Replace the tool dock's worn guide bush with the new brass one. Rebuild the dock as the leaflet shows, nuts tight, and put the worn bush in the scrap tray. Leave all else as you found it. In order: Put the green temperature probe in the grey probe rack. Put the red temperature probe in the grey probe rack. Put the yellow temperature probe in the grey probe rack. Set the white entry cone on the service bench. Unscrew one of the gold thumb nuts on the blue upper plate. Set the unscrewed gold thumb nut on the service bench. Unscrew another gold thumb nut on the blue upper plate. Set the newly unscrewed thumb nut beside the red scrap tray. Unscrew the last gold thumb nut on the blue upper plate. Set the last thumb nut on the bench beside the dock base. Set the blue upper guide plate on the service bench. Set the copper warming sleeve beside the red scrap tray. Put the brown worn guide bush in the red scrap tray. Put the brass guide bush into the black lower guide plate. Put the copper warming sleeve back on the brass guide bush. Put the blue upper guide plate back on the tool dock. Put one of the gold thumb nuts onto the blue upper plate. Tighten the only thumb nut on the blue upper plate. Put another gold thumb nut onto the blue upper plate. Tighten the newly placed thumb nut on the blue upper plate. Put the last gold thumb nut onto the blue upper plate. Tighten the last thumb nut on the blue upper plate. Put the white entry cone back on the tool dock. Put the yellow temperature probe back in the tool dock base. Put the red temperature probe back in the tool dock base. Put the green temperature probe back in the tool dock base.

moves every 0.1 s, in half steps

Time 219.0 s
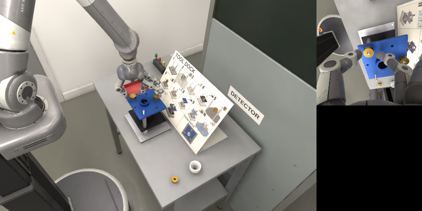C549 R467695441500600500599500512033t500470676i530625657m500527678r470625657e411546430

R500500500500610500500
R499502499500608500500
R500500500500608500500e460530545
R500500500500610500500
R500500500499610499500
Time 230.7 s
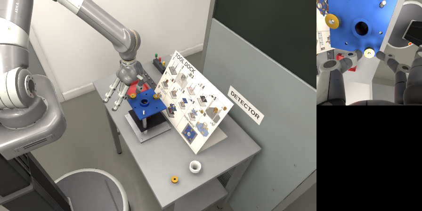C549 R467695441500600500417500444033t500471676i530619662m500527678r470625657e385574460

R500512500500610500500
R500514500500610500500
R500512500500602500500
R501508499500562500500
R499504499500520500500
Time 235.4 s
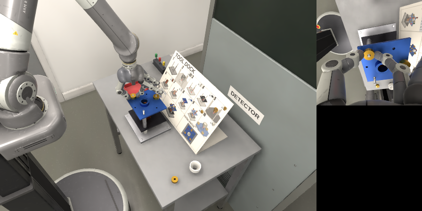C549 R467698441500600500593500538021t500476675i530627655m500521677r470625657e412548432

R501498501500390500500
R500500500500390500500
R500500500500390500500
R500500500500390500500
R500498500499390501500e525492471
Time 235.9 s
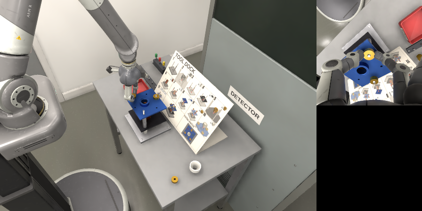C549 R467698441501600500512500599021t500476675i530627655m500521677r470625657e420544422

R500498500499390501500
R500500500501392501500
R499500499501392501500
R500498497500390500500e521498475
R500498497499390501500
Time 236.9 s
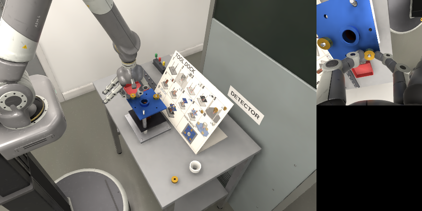C549 R467698441500600500402500479021t500477675i530627655m500521677r470625657e433543406

R501498499500498500500
hold
Rt500515494m500476490
Rt500506498m500490497r500501499
R501496499500508500500t500499500m500501500r500501500
R501490499500544500500t500498500m500501500r500501500
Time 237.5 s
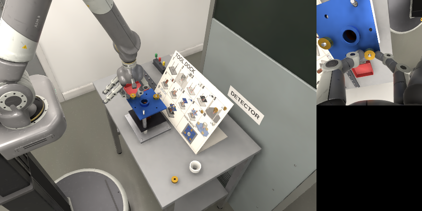C549 R467697441500600500401500484025t500476675i530627655m500524678r470624657e433542406

R499486499500588500500t500496500m500502500e468492519
R497486500500608500500t500497500e464492526
R499492501500612500500t500498500e470496526
R501496499499612501500t500499501i500499501m500502500e474500527
R501498499499610501500t500498501m500502500r500502498
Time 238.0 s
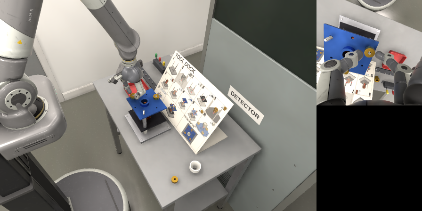C549 R467695441500600500428500570029t500473675i530627655m500525678r470622659e425541412

R500500500500610500500i500498501m500502500
R499500501500610500500i500499501r500503497
R499500499500610500500t500499500m500501500
R500500500500610500500t500499500e471506536
R500500500500610500500i500499501r500504496
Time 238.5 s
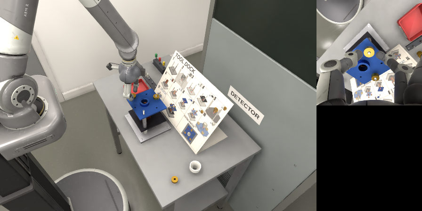C549 R467694441500600500537500593033t500471676i530626656m500527678r470622659e418542420

R500500500500610500500t500499500
R499500499499610501500
R500500497499610501500
R500500500500610500500
R500500500499610499500e465520541
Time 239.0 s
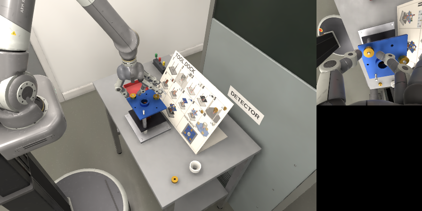C549 R467694441500600500599500511033t500470676i530625657m500527678r470622659e411545429

R500500500499608499500
R500500500500608500500
R500502500500610500500e465528544
R500502500500610500500
R499500501500610500500
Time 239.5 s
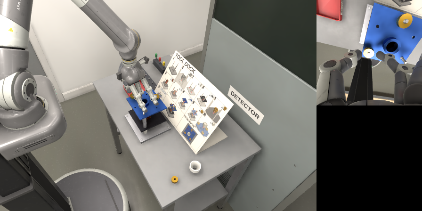C549 R467695441499600500558500419033t500470676i530625657m500527678r470622659e401553441

R499500499500610500500e459540547
R500500497499610499500
R500500500499610499500
R500502500500610500500
R500502500500610500500
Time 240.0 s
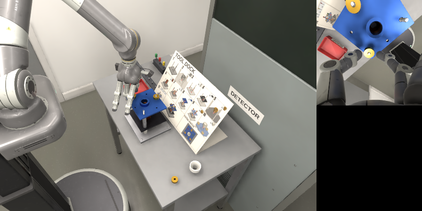C549 R467695441500600500456500410033t500470676i530625657m500527678r470622659e390565454

R500506500500610500500
R499510501500610500500
R500514500500610500500
R501514499500604500500
R501510499500566500500
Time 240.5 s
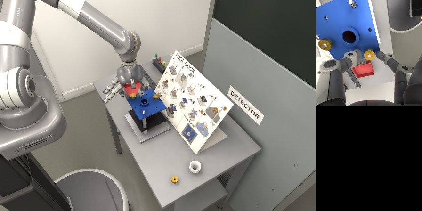C549 R467697441500600500401500489033t500470676i530625657m500527678r470622659e383582464

R500502500500522500500
hold
hold
Rt500503500m500497500r500503497
R500500500500500500500t500505500m500495500
hold
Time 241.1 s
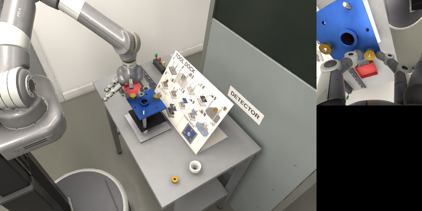C549 R467697441500600500400500493030t500472676i530625657m500525678r470622660e382584465

Rt500505500m500495500r500503497
Rt500501500m500499500
Rt500511496i500498502m500482493r500502499
Rt500523490i500495505m500464482r500498501
Rt500529486i500491508m500455475r500494505
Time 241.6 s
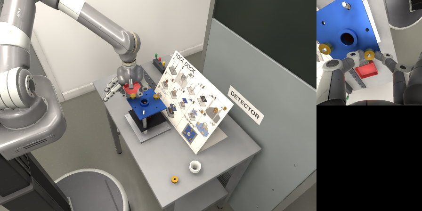C549 R467698441500600500400500493020t500477675i530622660m500521677r470620661e382584465

Rt500527487i500491507m500459477r500492506
Rt500527488i500492506m500459478r500492506
Rt500526489i500492506m500460479r500492506
Ri500492505r500492505
Rt500525489i500492505m500461480r500492505
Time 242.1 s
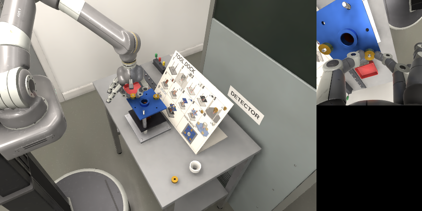C549 R467698441500600500400500493019t500478675i530609670m500521677r470608670e382584465

hold
Rt500524490i500494504m500462481r500494503
Ri500494503m500463481r500494503
hold
Rt500523490i500498501m500464482r500495502
Ri500497501r500496502
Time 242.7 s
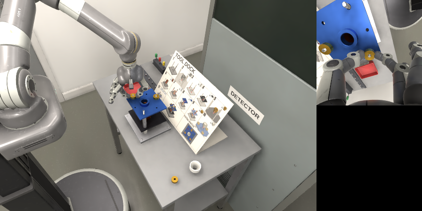C549 R467698441500600500400500493019t500478675i530600674m500521677r470598675e382584465

Ri500496502r500496502
Ri500497501r500497501
Ri500516490r500515491
Ri500520488r500520488
Ri500520487r500520488
Ri500517487r500517488
